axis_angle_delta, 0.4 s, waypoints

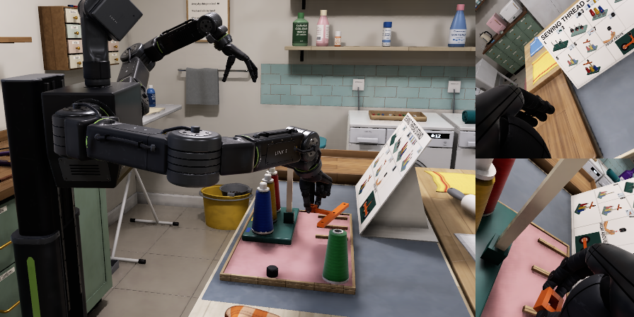R 581 -75 100, 3 -2 -100, 49 87 -1, 17, tips 13 26 104, 20 55 105, 5 55 105, -8 34 49, -18 33 44. L 392 412 366, 0 0 -100, -100 0 0, 81, tips 13 10 103, 18 -89 104, 3 -90 105, -11 -90 102, -24 -88 86. Base. Camera 436 -1170 500, -3 97 -25, 100 3 0

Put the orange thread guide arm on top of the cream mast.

right position: -4.9 -4.2 0.0; rotation: -0.02 -0.06 -1.00 18.7; gripper: 0.2; thumb: 0.2 2.0 -0.7; index: -0.1 -1.0 -0.3; middle: -0.1 -1.1 -0.4; ring: -0.1 0.2 -0.2; little: 0.0 0.1 -0.1
left position: 0.0 0.0 0.0; rotation: 0.90 -0.42 0.14 0.1
base: 0.0 0.1 0.0
